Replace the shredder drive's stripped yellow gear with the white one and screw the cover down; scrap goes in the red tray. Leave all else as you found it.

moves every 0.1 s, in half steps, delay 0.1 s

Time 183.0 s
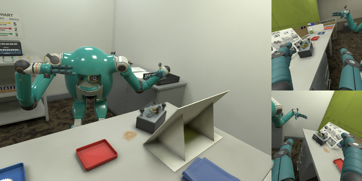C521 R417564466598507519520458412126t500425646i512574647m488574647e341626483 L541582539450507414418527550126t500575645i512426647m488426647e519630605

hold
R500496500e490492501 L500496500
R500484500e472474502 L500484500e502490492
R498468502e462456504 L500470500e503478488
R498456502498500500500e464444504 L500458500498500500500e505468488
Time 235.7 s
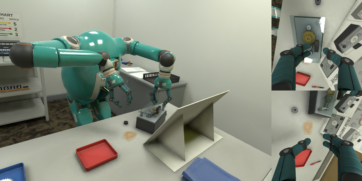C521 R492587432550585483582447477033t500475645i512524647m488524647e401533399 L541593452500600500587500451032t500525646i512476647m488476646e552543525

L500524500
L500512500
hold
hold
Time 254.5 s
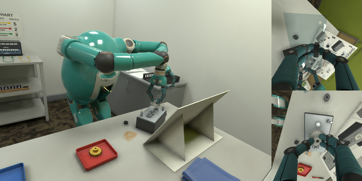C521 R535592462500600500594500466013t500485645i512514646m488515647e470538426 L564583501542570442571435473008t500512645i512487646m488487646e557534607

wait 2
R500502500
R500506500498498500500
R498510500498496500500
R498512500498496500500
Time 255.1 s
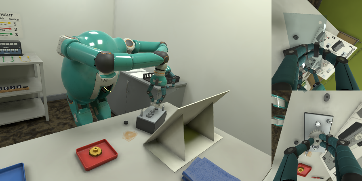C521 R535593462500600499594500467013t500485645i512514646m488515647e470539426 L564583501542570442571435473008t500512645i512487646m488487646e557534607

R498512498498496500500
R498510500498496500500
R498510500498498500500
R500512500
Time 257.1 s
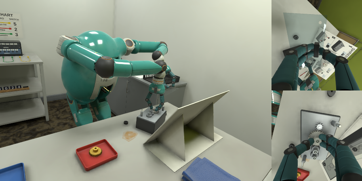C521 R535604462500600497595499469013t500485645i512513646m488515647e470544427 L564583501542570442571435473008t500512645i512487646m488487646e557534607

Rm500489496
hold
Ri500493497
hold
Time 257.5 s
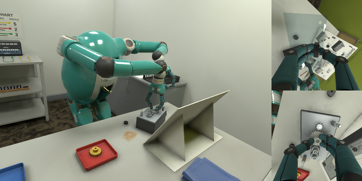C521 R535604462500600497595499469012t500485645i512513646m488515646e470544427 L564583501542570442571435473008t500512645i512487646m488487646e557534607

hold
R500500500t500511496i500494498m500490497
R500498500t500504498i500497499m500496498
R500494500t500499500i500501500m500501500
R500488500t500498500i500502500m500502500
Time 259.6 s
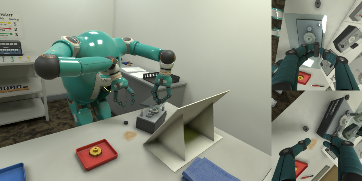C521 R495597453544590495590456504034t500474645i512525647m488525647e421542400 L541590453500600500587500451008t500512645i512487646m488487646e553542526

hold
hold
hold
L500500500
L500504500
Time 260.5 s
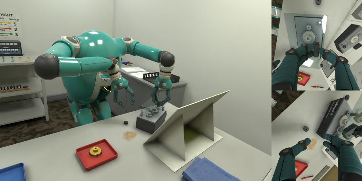C521 R495597453544590495590456504034t500474645i512525647m488525647e421542400 L541592452499600501587501452008t500512645i512487646m488487646e552543525

L498512500
L498510500
L500510500
L500510500
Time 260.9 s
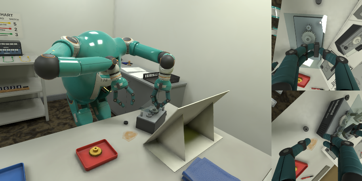C521 R495597453544590495590456504034t500474645i512525647m488525647e421542400 L541595452500600502588501452008t500512645i512487646m488487646e552544525

L500512500
L500510500
L500510500
L500510500
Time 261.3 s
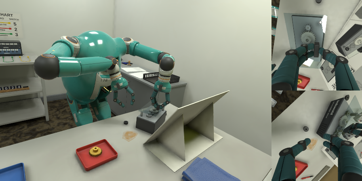C521 R495597453544590495590456504034t500474645i512525647m488525647e421542400 L541597452499600502587501452008t500512645i512487646m488487646e551546525

L500510500
L500508500
L500508500
L500508500
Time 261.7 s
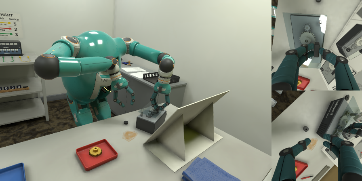C521 R495597453544590495590456504034t500474645i512525647m488525647e421542400 L541599452500600501587501452008t500513645i512487646m488487645e551547525

hold
Lt500483492i500515493m500515493
L500500500
hold
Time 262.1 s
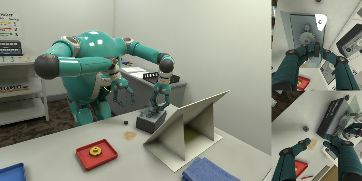C521 R495597453544590495590456504034t500474645i512525647m488525647e421542400 L541600452500600501587501452008t500513645i512488646m488488645e551547525

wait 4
L500500500t500491496i500508497m500508497
L500498500t500501500i500501500m500501500
L500494500t500501500i500499500m500498500
L500488500t500502500i500497500m500497500
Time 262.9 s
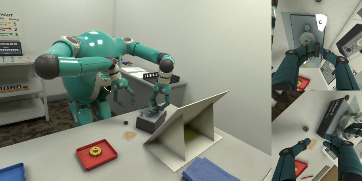C521 R495597453544590495590456504034t500474645i512525647m488525647e421542400 L541599452500600502587501452010t500515645i512488646m488488645e551547525

L500474502500498500500t500503500i500496500m500496500
L504460506500496500500t500508500i500492500m500492500
L515464527500488500500t500509500i500491501m500491501
L529480553500480500500
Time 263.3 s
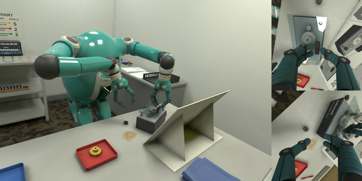C521 R495597453544590495590456504034t500474645i512525647m488525647e421542400 L541594453500600501588501453019t500519646i512483646m488483645e552544525

L540494574500474500500t500504500i500496500
R500502500500500502500 L547500588500472500500i500498500
R502508500501500510500 L549506591500470500500m500499500
R502516502503500520500 L547512588500468500500i500499500
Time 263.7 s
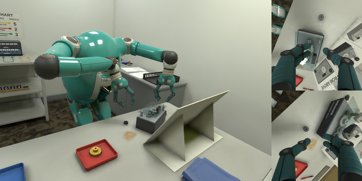C521 R495597453544590495590456504034t500474645i512525647m488525647e421542400 L549591468500600501595500470032t500526646i512476647m488476646e560544540

R504526500504500530500 L542530580500472500500m500499500
R504534500504500534500 L538552568500476500500
R504548500504500536500 L524574541502476500500
R502558500504500536500 L511586519502472500500
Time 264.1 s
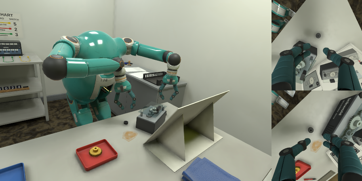C521 R496603453525597497597475503034t500474645i512525647m488525647e429543402 L558598485500600500600500490033t500526646i512475647m488475646e564547559

R502552498504500530500 L502572506500476500500
R502536498501500522500 L500550502500486500500
R502518500501500514500 L498526500500494500500
R500508500 L498512498500496500500
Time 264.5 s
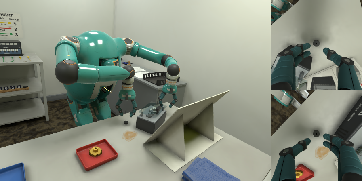C521 R496613453503600500600497503034t500474645i512525647m488525647e438547405 L560613488500600500600500506034t500526646i512475647m488475646e563554562

R500504500500500502500 L500504498
hold
hold
hold
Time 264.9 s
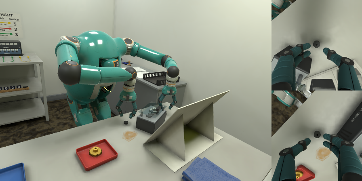C521 R496614453500600500600500503034t500474645i512525647m488525647e439548406 L559615488500600500600500508034t500526646i512475647m488475646e563555562

R500514502 L502514500
R500530504 L502530500
R500540504 L502540500500500498500
R500540500 L502540500
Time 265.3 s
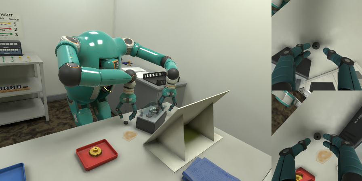C521 R496620454500600500600500503034t500474645i512525647m488525647e439551407 L560620487500600500600500508034t500526646i512475647m488475646e562557562

R498534500 L500534500
R500524500 L498524500
R500512500 L500512500
hold
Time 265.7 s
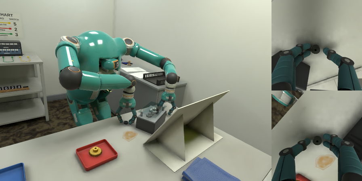C521 R496625454500600500600500503034t500474645i512525647m488525647e439554407 L560625487500600500600500508034t500526646i512475647m488475646e562560562

hold
R500500500
Rt500503501i500495500m500496500 Lt500496500i500504500m500504500
Rt500511501i500488500m500488500 Lt500489500i500511500m500511500
Rt500503499i500496499m500496499 Lt500496499i500503500m500503500
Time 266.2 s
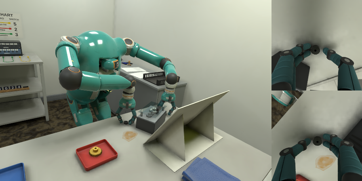C521 R496625454500600500600500503030t500476646i512523647m488523647e439554407 L560625487501600500600499508030t500524646i512477647m488477646e562560562

Rt500503500i500497500m500498500 Lt500498500i500502500m500502500
Rt500503499i500498499m500498499 Lt500498500i500502500m500502500
Rt500508498i500494499m500494499 Lt500493498i500506498m500505498
Rt500510497i500492498m500492498 Lt500497500i500503500m500503500
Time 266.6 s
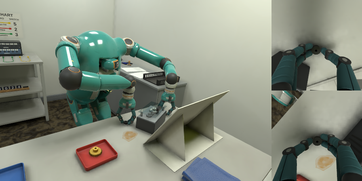C521 R496625454500600500600500503020t500481645i512517646m488519646e439554407 L560625488501600500600499508020t500519645i512482647m488482646e562560562

Rt500507498i500495499m500493499 Lt500498499i500502499
Rt500508498m500492498 Lt500493497i500505498m500506498
Rt500509497i500495498m500491497 Lt500487494i500510496m500510496
Rt500510496i500494497 Lt500486495i500511497m500511496
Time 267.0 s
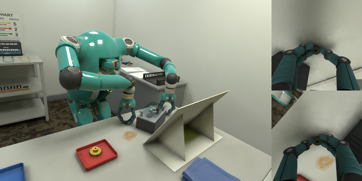C521 R496625454500600500600500503016t500483645i512515646m488518647e439554407 L560625488501600500600499508015t500516644i512484646m488484646e562560562

Rt500510496i500493497m500490496 Lt500487495i500510497
Ri500493498
Rm500490497
hold
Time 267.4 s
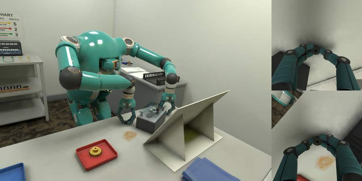C521 R496625454500600500600500503016t500484645i512514646m488517646e439554407 L560625488501600500600499508015t500516644i512484646m488484646e562560562

R500496500 L500496500
R500476500 L500476500500496500500
R502450500500496500500 L500450500500490500500
R502420500500492500500 L500422498500476500500
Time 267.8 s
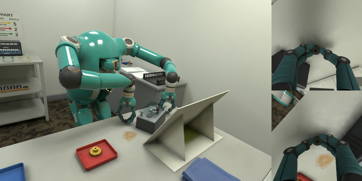C521 R496622454500600500600500503016t500484645i512514646m488518647e439553407 L560622488501600500599499510015t500516644i512484646m488484646e562559562

R502402500502488500500 L498402498500466500500
R508394496502488500500 L500390498500462500500
R519398489500486500500t500512495i500492497m500489496 L500392496500460502500
R547420475500486502500t500513495i500491497m500488496 L497396490500456502500
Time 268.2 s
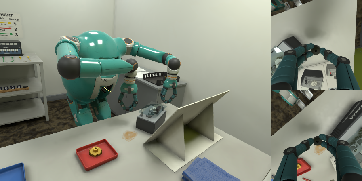C521 R497601453501600500599499512015t500484645i512514646m488517647e439542405 L560600487501600499594500535015t500516644i512484646m488484646e564551562

R572444464500488502500t500511496i500492497m500489496 L495404480502452500500e502444470
R580466460500488500500t500510497i500494498m500490497 L486434455502450500500e497446450
R570484462500488500500t500511496i500493497m500489496 L478470433502452502500e488470431
R547506475500492500500t500512495i500492497m500488496 L474514421502454502500
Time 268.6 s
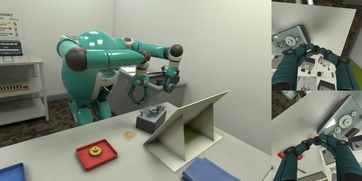C521 R513590445500600501597500523015t500484645i512514646m488517647e448534409 L557583478500600500572500569015t500516644i512484646m488484646e564539551

R525518487t500514494i500491496m500487495 L476540421500456500500
R510520493498498498500t500512495i500492497m500488496 L483548445500470500500
R504510498t500510496i500494498m500490496 L490538470498486498500
L497524488498494498500
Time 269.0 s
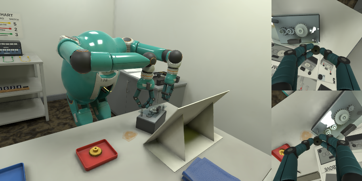C521 R517593443500600500597500525015t500484645i512514646m488517647e450536410 L554591466500600500555500583015t500516644i512484646m488484646e560542540

R500502502500500500500 L500512496
Rm500490497 L500504498
hold
hold
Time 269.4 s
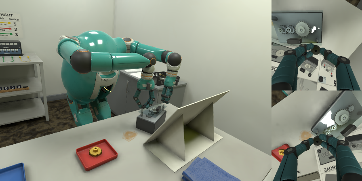C521 R517593443500600500597500525015t500484645i512514646m488517646e450536410 L553593465501600500554500584015t500516644i512484646m488484646e559544539

hold
R498500500 L498502502
R498504504 L496506504500498500500
R498506508 L494508506
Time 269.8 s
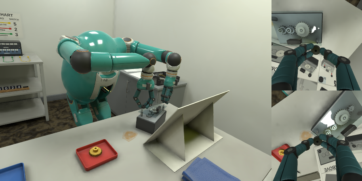C521 R517593443500600500597500525015t500484645i512514646m488517647e450536410 L553593465501600499554500584015t500516644i512484646m488484646e559544539

R497506510 L492506506
R497506510 L492506506
R497506510 L494506506
R498506508 L494506506
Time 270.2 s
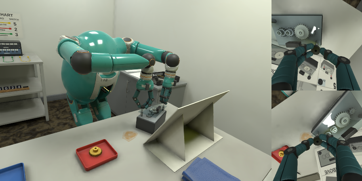C521 R516595446500600500597500525015t500484645i512514646m488517647e450537410 L551595467501600499553500585015t500516644i512484646m488484646e560545541

R498506506 L494506504
R500508504 L496508502
R500510502 L498510502
R500510500 L500510500
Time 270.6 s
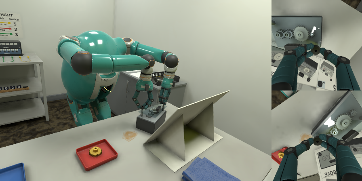C521 R516596447500600500597500525015t500484645i512514646m488517647e450538410 L550597467501600499553500585015t500516644i512484646m488484646e560546541

R500510500 L500510500
R500508500 L500508500
R500506500 L500506500
hold
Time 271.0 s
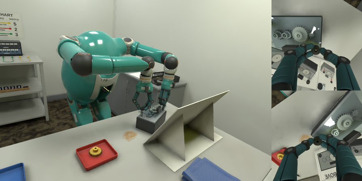C521 R516598447500600500597500525015t500484645i512514646m488517647e450539410 L551599468501600500553500585015t500516645i512485646m488484646e560547541

hold
hold
R500500500500516500500t500511496i500493498m500489496 L500500498500518500500t500486495i500511496m500512496
R500502500500552500500 L500500498500552500500t500486494
R500502502500580500500m500488496 L500502498500580500500
